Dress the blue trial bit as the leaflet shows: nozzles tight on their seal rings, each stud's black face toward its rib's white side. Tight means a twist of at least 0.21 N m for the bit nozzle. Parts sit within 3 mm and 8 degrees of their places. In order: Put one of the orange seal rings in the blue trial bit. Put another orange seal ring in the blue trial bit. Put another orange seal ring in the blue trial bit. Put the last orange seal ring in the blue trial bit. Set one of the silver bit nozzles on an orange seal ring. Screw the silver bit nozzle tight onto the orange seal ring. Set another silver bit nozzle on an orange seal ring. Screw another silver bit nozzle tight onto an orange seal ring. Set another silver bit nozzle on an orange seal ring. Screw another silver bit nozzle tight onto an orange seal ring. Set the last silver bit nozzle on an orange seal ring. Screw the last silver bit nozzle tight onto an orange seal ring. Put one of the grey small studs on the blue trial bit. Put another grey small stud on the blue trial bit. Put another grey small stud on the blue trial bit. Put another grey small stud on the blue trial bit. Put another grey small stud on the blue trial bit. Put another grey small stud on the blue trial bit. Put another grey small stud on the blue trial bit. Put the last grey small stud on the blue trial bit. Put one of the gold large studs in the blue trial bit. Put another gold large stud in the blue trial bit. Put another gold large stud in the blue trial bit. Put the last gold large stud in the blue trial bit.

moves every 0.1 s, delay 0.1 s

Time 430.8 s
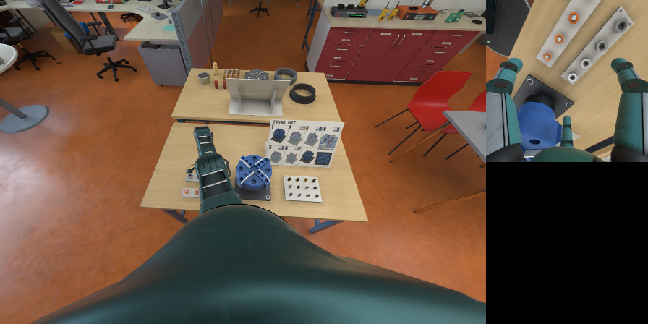C558 R460692356500600500491500600148t500416653i573542653m427542653e479610315

hold
R502496508502500501500
R506491519505499503500
R511486532509499505500
R515483540511498506500
R517480545513497507500
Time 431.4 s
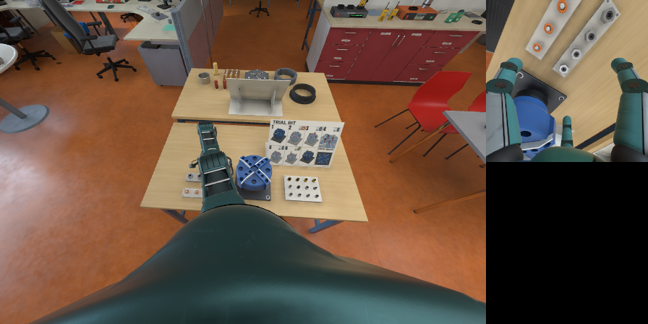C558 R464687367494599511490489599148t500416653i573542653m427542653e482608318

R519479546513497506500
R520478545514496505500
R521476543514496504500
R523475540515495504500
R524474538515495503500
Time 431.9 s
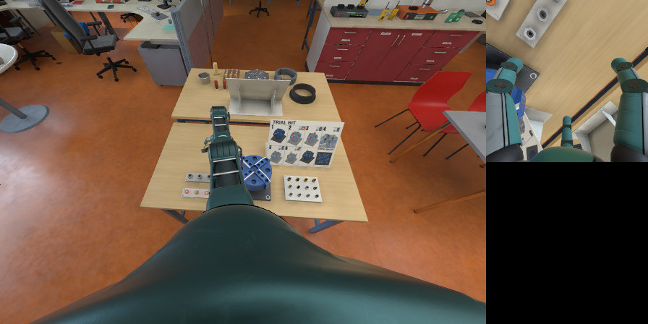C558 R474675390483593533485464592148t500416653i573542653m427542653e490602323

R529476534515494501500
R534476533514494500500
R540479529513493499500
R544481525512493497500
R548485519511493496500
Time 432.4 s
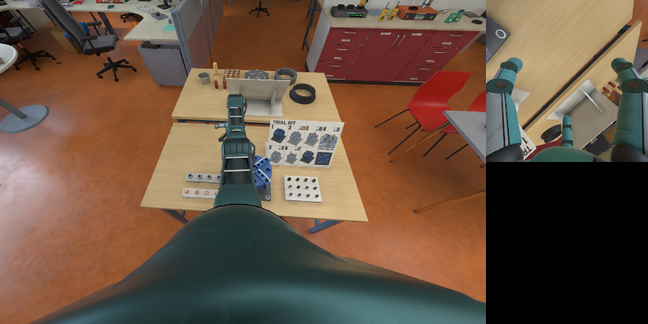C558 R490664405478584550476445580148t500416653i573542653m427542653e498601325

R549488514510493494500
R551491510508493493500
R552494507506494493500
R553497504505494492500
R553500501505494491500
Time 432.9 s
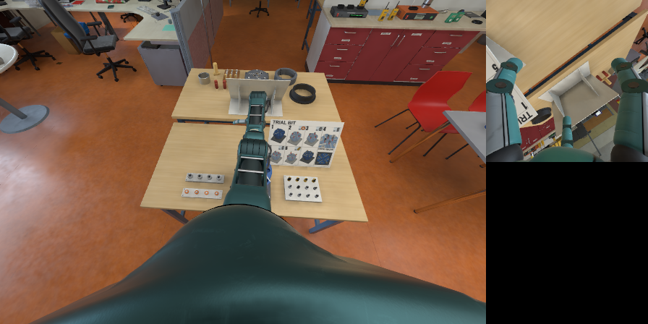C558 R518659412480578560459438567148t500416653i573542653m427542653e513601324

R554501497504494491500
R555502493503494491500
R553503490502494490500
R551505488501494490500
R549506486500494489500
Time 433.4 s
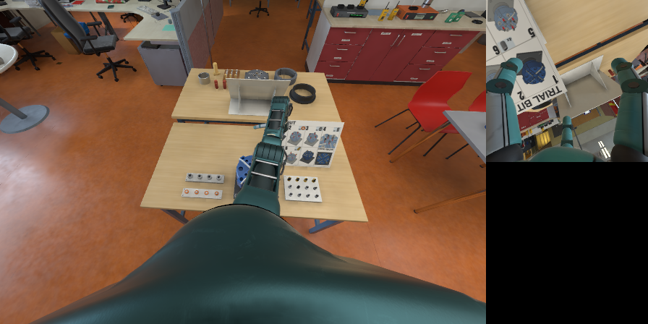C558 R543660409486578561443443559148t500416653i573542653m427542653e522603321

R547506483499494489500
R546507481498493489500
R546508480497493490500
R546511479496493490500
R543514477496494489500
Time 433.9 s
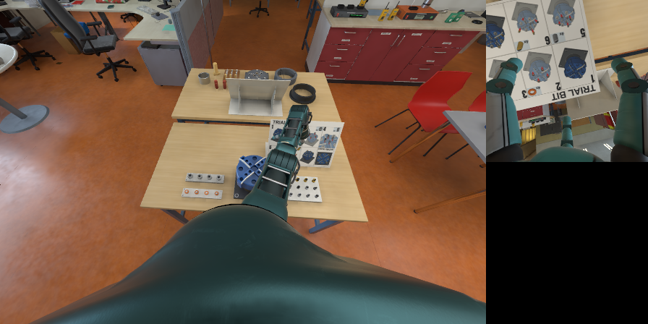C558 R570665398493582557426458552148t500416653i573542653m427542653e533606315

R542515475496493489500
R542515473495493489500
R538513475495494491500
R530512478496495492500
R518509485497497495500
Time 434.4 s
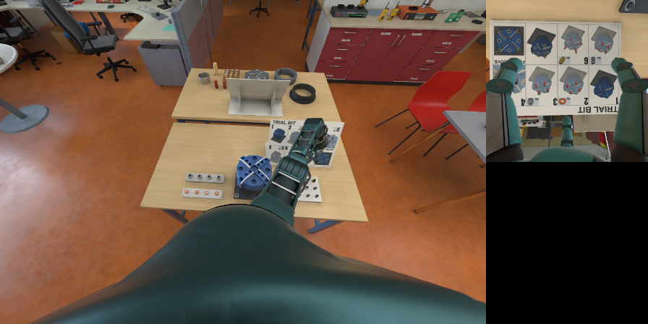C558 R590672386501587550414475545148t500416653i573542653m427542653e539609309

R508504493
hold
R499500501500500499500
hold
hold
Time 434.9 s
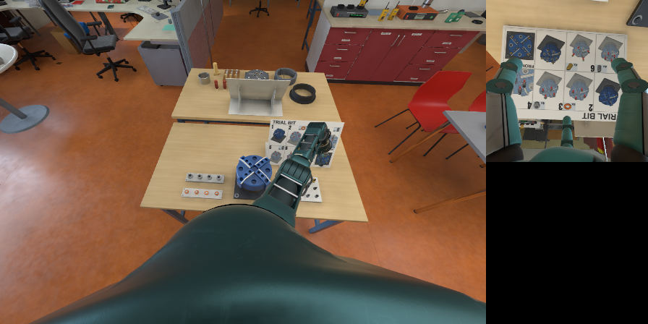C558 R592673384503588548413478544148t500416653i573542653m427542653e540609308

R497499499499497500500
R492498496498493499500
R486497494496488497500
R481497492494485496500
R479497492494483496500
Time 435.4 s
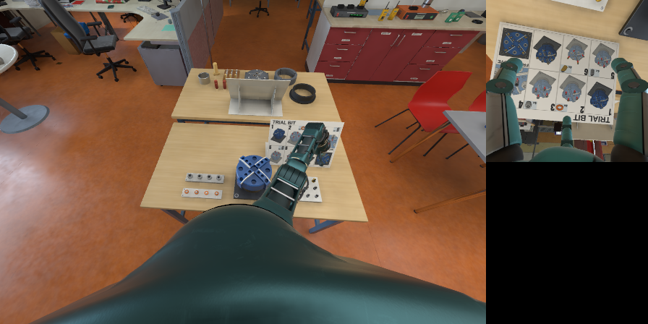C558 R588672382499589545408482534148t500416653i573542653m427542653e537613306

R478498491494483496500
R478499491494483496500
R479498491494483496500
R480498491494483496500
R479499490494483496500
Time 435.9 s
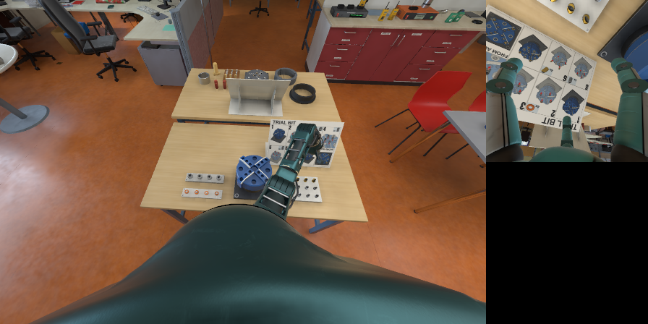C558 R577671377495594534401492507148t500416653i573542653m427542653e531622302

R478499490494483496500
R479497491494483496500
R479497492493483497500
R480497492493483497500
R480498491494483496500
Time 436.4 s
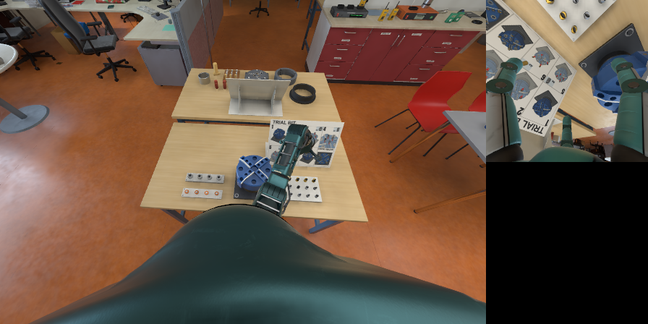C558 R565670372493598519403498474148t500416653i573542653m427542653e524628297

R480498490494483496500
R479499490494483496500
R478498491494483496500
R478499491494483496500
R478498493493483496500
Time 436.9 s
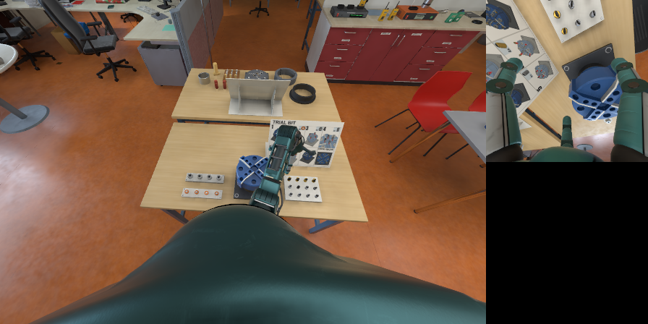C558 R554669366497600507416501446148t500416653i573542653m427542653e519632294

R481499494494485497500
R483499495495488498500
R489500495497492499500
hold
hold
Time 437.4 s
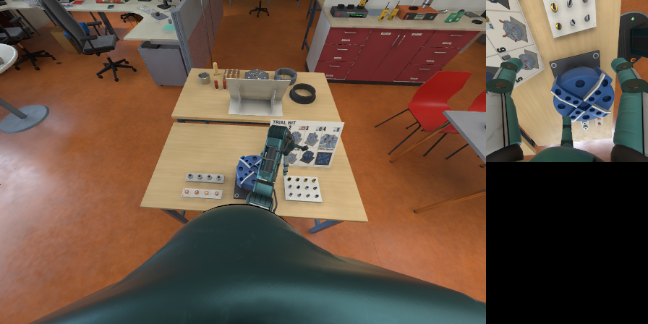C558 R547669364500600500427500432148t500416653i573542653m427542653e515634292

hold
R488501498500497500500
R475502495500493500500
R463502492500490500500
R457500491500488500500
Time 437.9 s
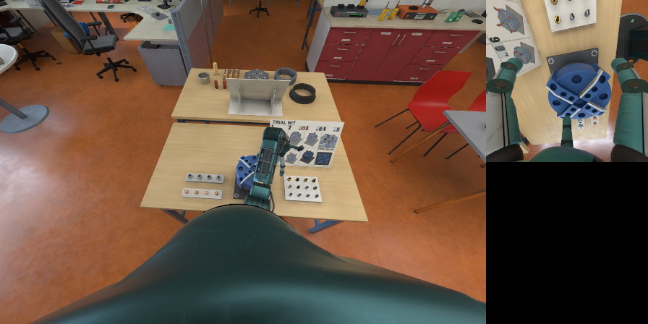C558 R539669362500600500433500426148t500416653i573542653m427542653e512636289

R454500490500487500500
R456501490500487500500
R463502491500489501500
R473501494500492501500
R485500497
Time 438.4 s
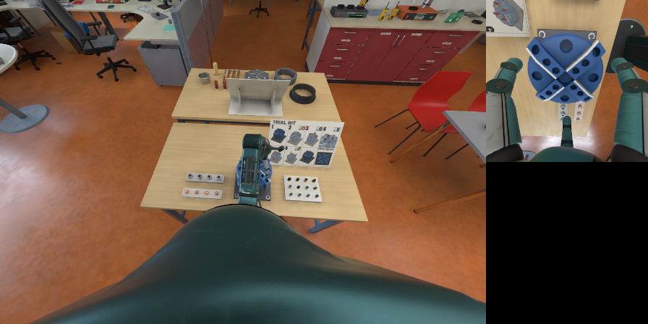C558 R519670358500600500449501414148t500416653i573542653m427542653e505640282

hold
R500500500499500500500
hold
hold
hold
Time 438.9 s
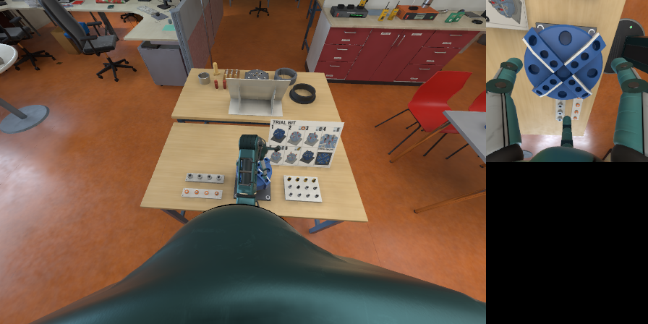C558 R518670357500600500450500413148t500416653i573542653m427542653e504640282

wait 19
R498500500
R487500497500501500500t500506500i495497500m505497500
R473500494500502500500t500512500i490494500m510494500
R460501491500503500500t500511500i490494500m510494500
R453503489500504500500t500509500i491495500m509495500
R450504487500504500500t500506500i491495500m509495500
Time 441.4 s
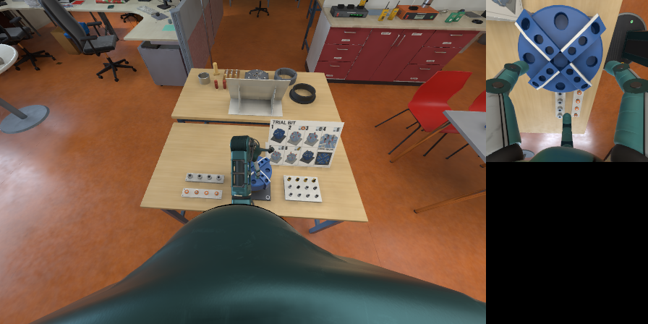C558 R506670355500600500447500415127t500428653i562536653m438536653e499641280

R449504485500504500500t500505500i491495500m509495500
R449504484500505501500t500505500i491495500m509495500
R450506483500506501500t500507500i491495500m509495500
R454515484500505500500t500508500i490494500m510494500
R458527484499504500500t500508500i490494500m510494500
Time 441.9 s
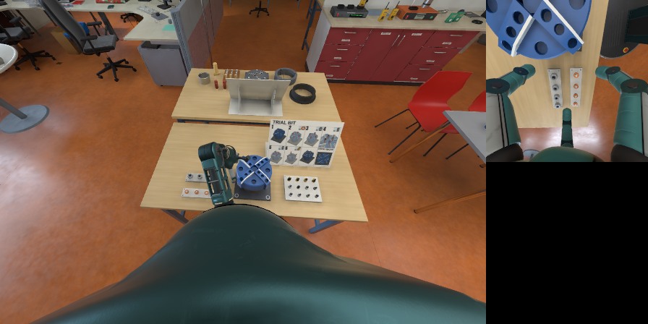C558 R482672348500600501441500420103t500437653i550529653m450529653e492642276

R465537485t500508500i490494500m510494500
R472540486500502501500t500508500i490494500m510494500
R480536489500502501500t500508500i489494500m511494500
R488528494t500510500i494497500m506497500
R494515498500501500500t500512500i495497500m505497500
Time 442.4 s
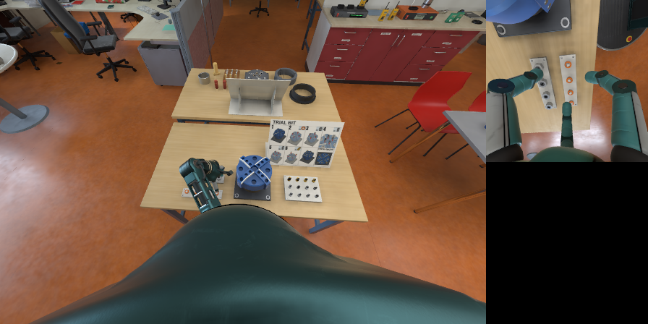C558 R465690340500600500436500423067t500451653i533519653m467519653e488643271

Rt500512500i496498500m504498500
Rt500503499i494497498m506497498
Rt500512496i482490493m518490493
R500501500t500502500i499499500m501499500
R500505500t500510498i491495497m509495497e501505500
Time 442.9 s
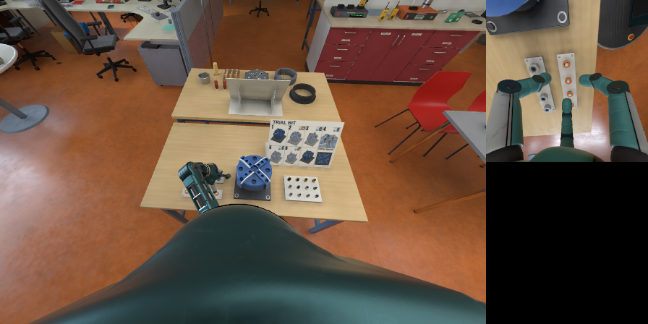C558 R464693340500600500436500423037t500467651i520512649m480512649e487643271

R500512500t500499502i509505503m491505503e501512500
R500520500e501519499
R500526500e501522499
R500528500e501523499
R500523500e501523500
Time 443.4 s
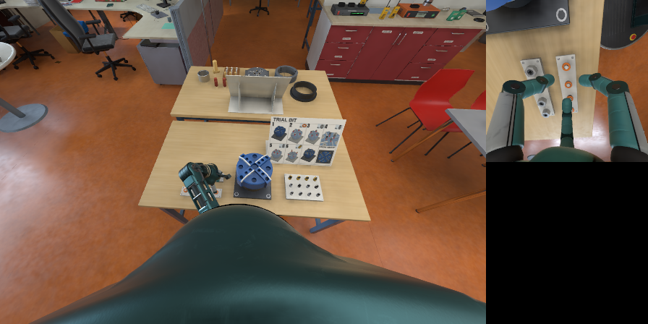C558 R464695340500600500436500423048t500467653i528516652m472516652e488644271

R500522500e500523500
R500522500e500523500
R500522500e500523500
R500516500e500523500
R500508500
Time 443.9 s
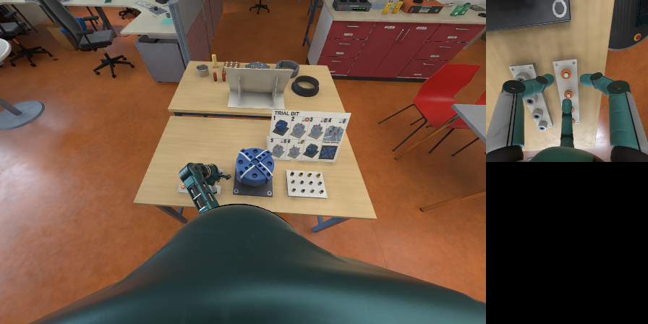C558 R464694340500600500436500423049t500467653i529517652m471517652e488644271

hold
hold
hold
hold
hold
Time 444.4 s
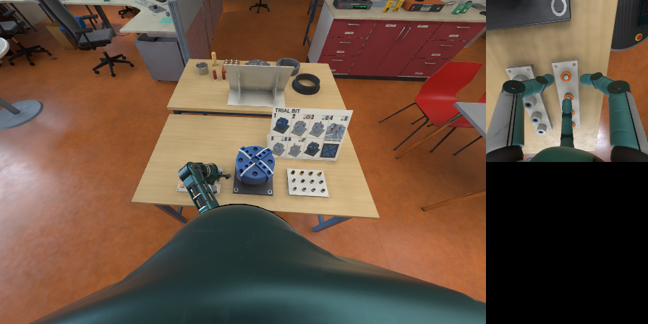C558 R464693340500600500436500423049t500467653i529517652m471517652e487643271

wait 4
R500504500t500503500i499499500m501499500
R501509501t500506500i496498500m504498500
R500514500t500505500
R499516500t500501500i499499500m501499500
R499518500t500507498i492496498m508496498
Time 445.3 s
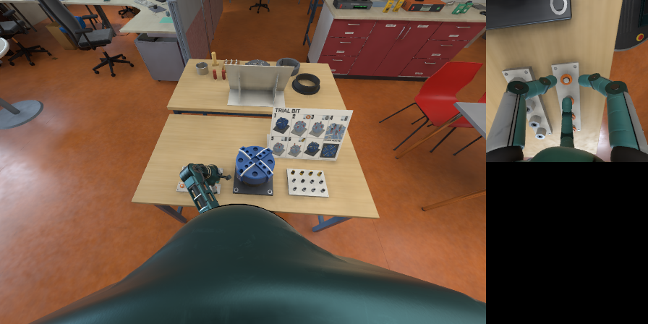C558 R464698340500600500436500423041t500472653i526515652m474515652e488643271

R499518501t500501500i498499500m502499500
R500515500t500504499i496497499m505497499
R500510501t500497501i502501501m498501501
R500505500
hold
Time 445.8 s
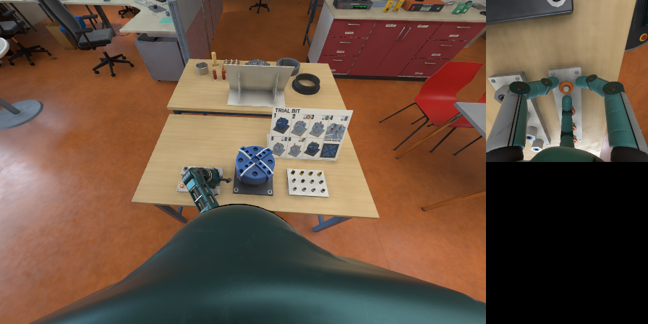C558 R464704340500600500436500423034t500475652i522513652m478513652e487643271

Rt500499500
R500500500
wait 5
Rt500503500i498499500m502499500
Rt500505500i496498500m504498500
Rt500505500
Rt500505500i496498500m504498500
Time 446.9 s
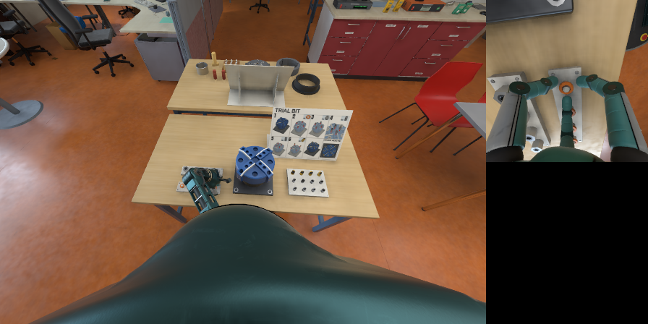C558 R464705340500600500436500423032t500477653i521512652m479512652e487643271

Rt500505500i496498500m504498500
Rt500505500i496498500m504498500
Rt500505500i496498500m504497500
Rt500500499i498499500m504497500
Rt500502499m501499499
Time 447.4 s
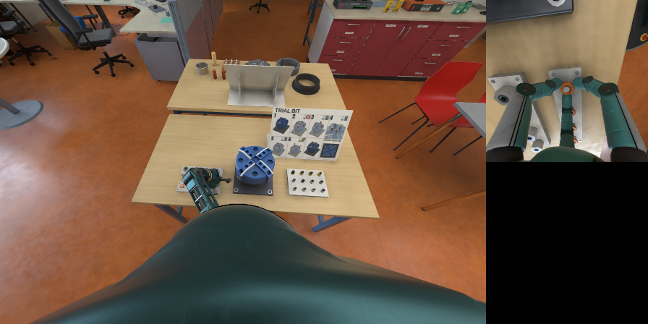C558 R464705340500600500436500423021t500482653i517510653m484509653e487643271

Rt500506497i494497497m505497497
Rt500508497i492495496m507496496
hold
R500500500
hold
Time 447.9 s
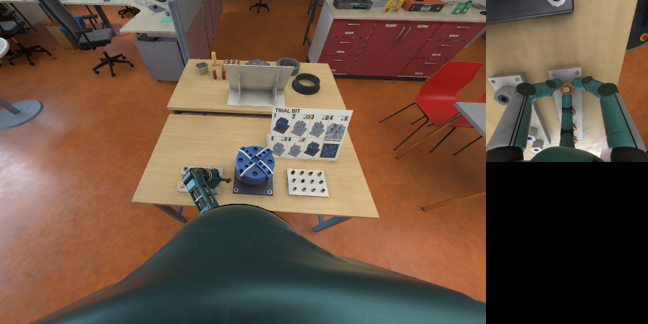C558 R464705340500600500436500423020t500483652i517510652m484509652e487643271

R500498500
R500495500
R500492500
R500491500
R501488500
R502487500
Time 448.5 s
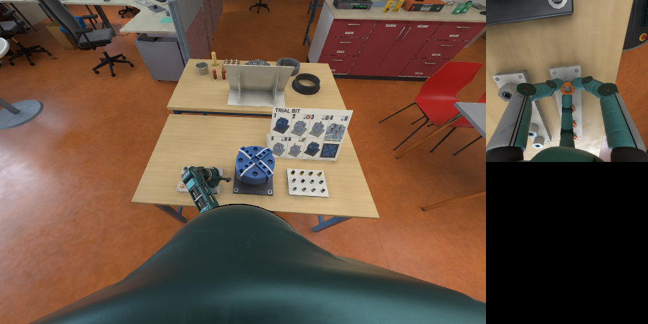C558 R464701340500600500436500423019t500483652i517510652m484509652e488643271

R501490500
hold
hold
R500500500
hold
hold
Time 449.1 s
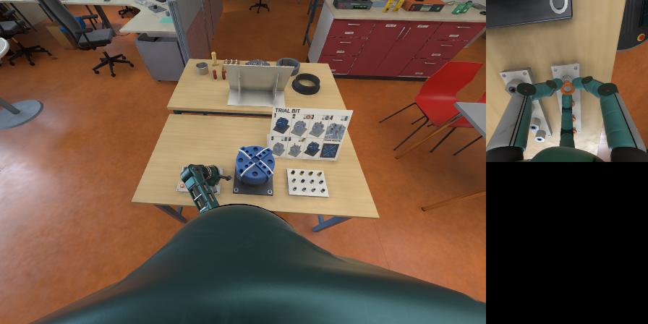C558 R464698340500600500436500423019t500483652i517510652m484509652e488643271

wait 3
R500487500
R501472501
R501458501
R501452500
R502449499
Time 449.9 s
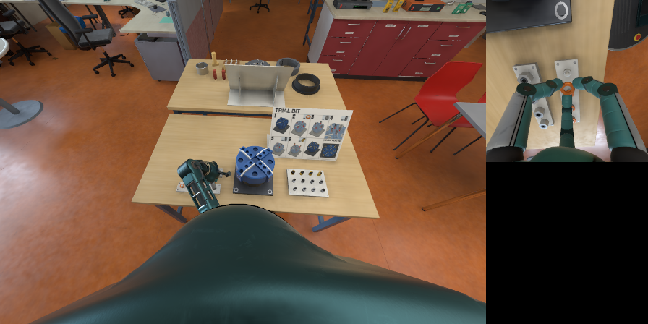C558 R464683341500600500436500423019t500483652i517510652m484509652e487642272

R505449500
R511451502
R519454505
R528460508
R535467511
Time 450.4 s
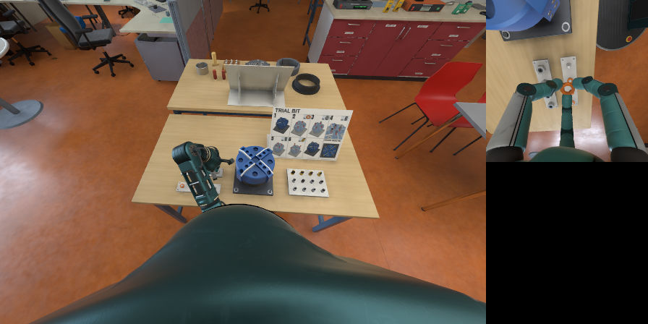C558 R472659342500600500436500423019t500483652i517510652m484509652e485639280

R543481512
R548492514500499500500
R551499514
R552500513500499500500
R551501512500499500500
